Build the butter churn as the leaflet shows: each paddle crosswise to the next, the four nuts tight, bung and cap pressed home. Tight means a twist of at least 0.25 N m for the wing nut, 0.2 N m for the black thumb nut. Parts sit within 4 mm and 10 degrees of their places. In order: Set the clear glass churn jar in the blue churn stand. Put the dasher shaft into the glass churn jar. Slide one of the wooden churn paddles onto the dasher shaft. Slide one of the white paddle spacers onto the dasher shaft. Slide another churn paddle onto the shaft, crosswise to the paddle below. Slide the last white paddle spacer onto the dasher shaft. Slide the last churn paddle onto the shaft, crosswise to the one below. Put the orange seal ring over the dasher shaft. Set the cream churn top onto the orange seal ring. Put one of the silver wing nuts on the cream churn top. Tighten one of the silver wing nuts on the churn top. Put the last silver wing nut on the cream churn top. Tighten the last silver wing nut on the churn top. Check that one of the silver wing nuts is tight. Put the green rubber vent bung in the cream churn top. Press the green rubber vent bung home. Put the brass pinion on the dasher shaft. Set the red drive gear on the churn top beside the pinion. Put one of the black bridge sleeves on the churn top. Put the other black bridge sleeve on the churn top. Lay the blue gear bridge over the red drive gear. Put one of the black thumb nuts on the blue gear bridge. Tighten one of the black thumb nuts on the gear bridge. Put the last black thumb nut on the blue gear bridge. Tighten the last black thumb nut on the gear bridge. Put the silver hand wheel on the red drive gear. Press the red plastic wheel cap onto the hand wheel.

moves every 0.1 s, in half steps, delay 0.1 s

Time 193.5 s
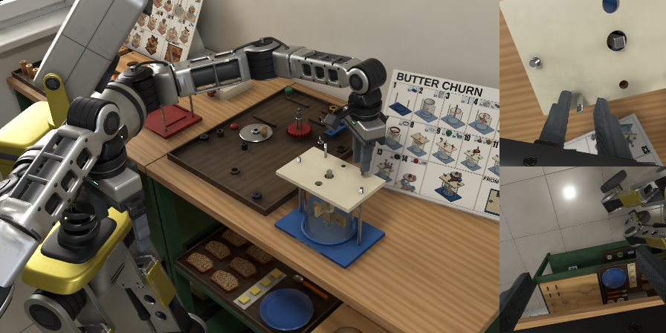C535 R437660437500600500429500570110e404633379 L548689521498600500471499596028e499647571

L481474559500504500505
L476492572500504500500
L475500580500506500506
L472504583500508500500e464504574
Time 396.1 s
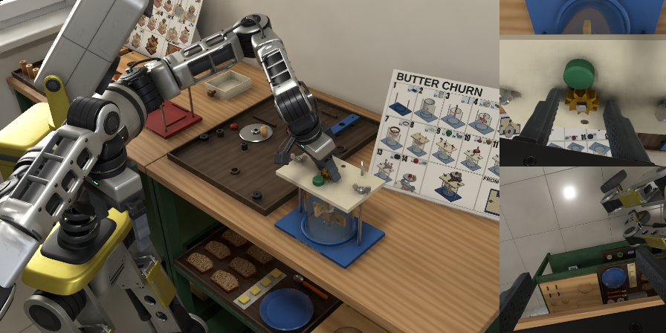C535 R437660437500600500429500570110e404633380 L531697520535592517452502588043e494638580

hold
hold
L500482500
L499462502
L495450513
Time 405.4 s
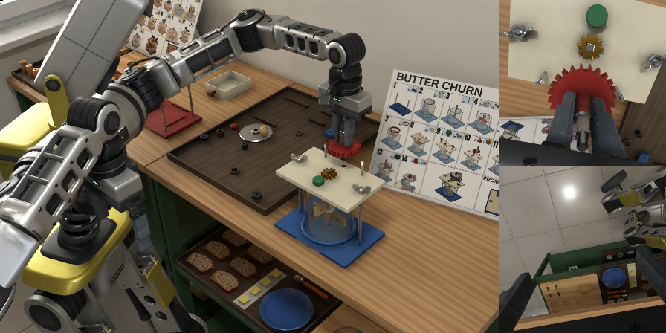C535 R437660437500600500429500570110e404633380 L540683529499600500432500573018e492636582

L502526501
L500524500
L500518500
L500512500
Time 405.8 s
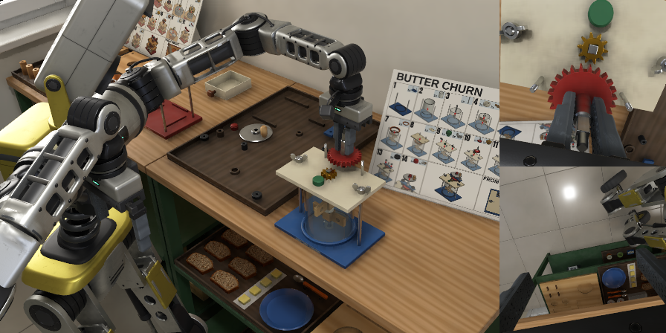C535 R437660437500600500429500570110e404633380 L540689529499600500432500573018e493638583

L500504500
L500500500
hold
hold
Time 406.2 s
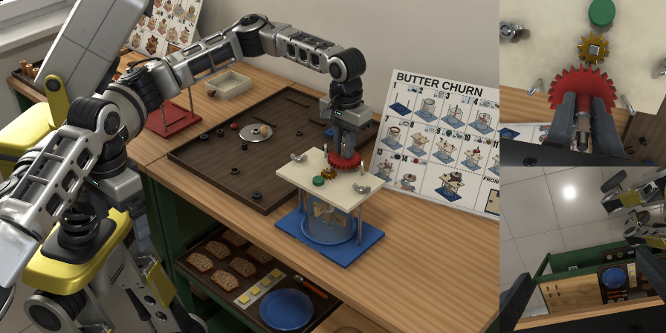C535 R437660437500600500429500570110e404633380 L541690529499600500432500573018e493639583

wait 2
L498496499
L497498497
hold
L499498497501502498500
L499498497
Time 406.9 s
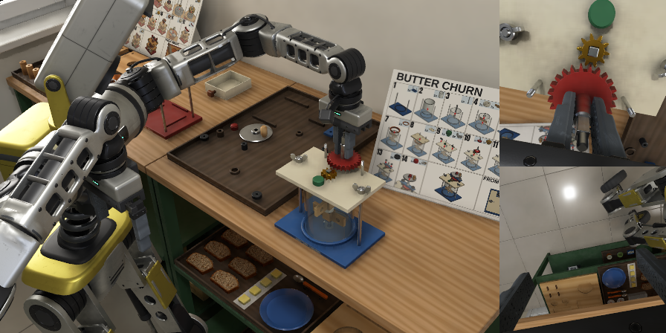C535 R437660437500600500429500570110e404633380 L540691529500600500432500573018e493639583

L499500497
hold
L498500499
L498500499
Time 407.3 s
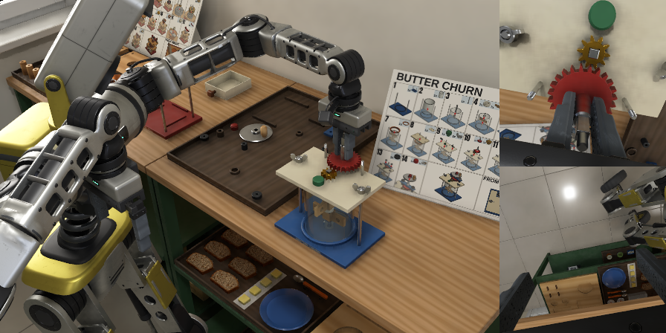C535 R437660437500600500429500570110e404633380 L540691528500600500432500574018e493639583

L498500499
L500502500
hold
L500498500
hold
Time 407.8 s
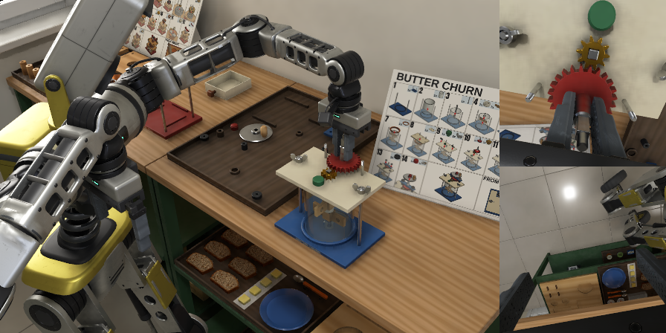C535 R437660437500600500429500570110e404633380 L540692528500600500432500574018e493639583

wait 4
L501496498
hold
hold
hold
L500500500
L500502500
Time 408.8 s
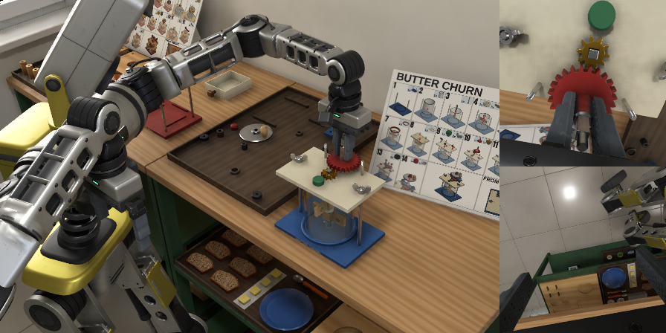C535 R437660437500600500429500570110e404633380 L540691528500600500432500574018e493639583

L501504498
L501504498
L501504498
L500504500
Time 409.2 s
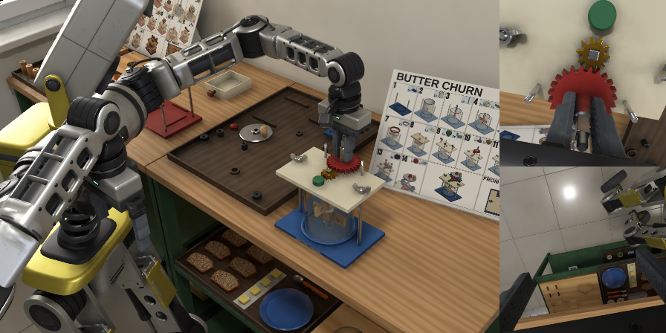C535 R437660437500600500429500570110e404633380 L540693528500600500432500574018e493639583

L500502500
L501500498
L501500498
L501502498
L500504500
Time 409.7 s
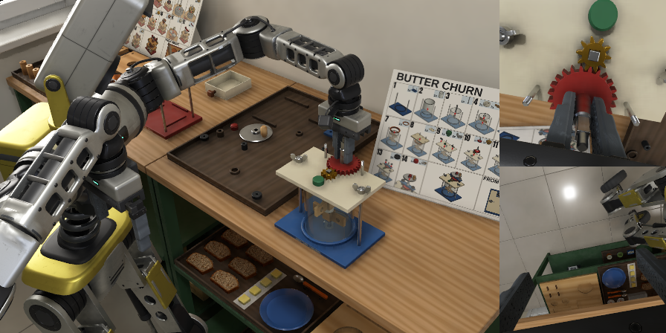C535 R437660437500600500429500570110e404633380 L540693528500600500432500574018e493640583

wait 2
L501504498
hold
L501502498
L498502499
hold
L500504500
L499502502
hold
L502502501
L504502501
hold
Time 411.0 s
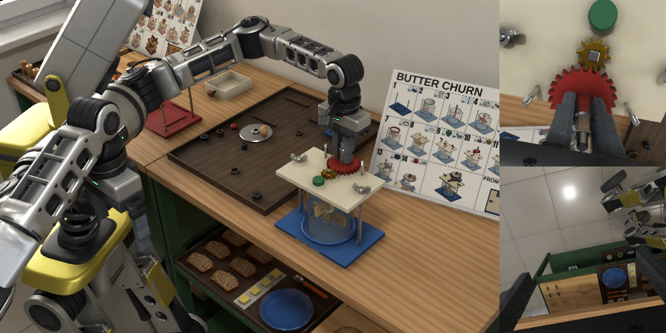C535 R437660437500600500429500570110e404633380 L540693528500600500432500574018e493640583

L503502499500500500500
L503502497
hold
L501502496
hold
L500502494
L498502495
hold
L497500497
